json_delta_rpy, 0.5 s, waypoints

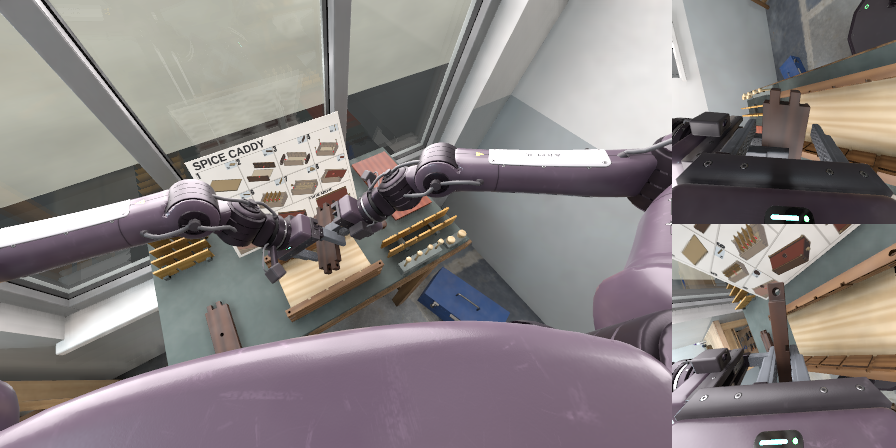R 406 -33 200, 0 71 -70, -2 -70 -71, 16. L 374 -28 201, 0 -70 -71, 0 71 -70, 78. Base. Camera 124 -11 714, 52 -8 -85, -15 -99 0

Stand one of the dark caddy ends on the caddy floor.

{"right": {"position": {"x": 2.0, "y": -3.4, "z": -0.9}, "rotation": {"roll": -1.5, "pitch": 0.1, "yaw": -4.9}, "grip": 0.00}, "left": {"position": {"x": 0.1, "y": 40.3, "z": 40.0}, "rotation": {"roll": 0.0, "pitch": 0.0, "yaw": -0.2}}}
